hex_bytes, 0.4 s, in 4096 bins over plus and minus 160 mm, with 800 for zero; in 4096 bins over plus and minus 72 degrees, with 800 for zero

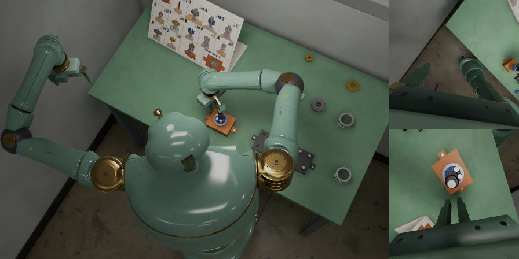R -71 1590 675, 0 100 0, -74 0 -67, 15. L -540 1298 657, 0 100 0, 100 0 0, 110. Base. Camera 2548, -9 94 34, 100 9 0

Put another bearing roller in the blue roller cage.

ACB5888518057FE769D0F800800800800800800000800800800
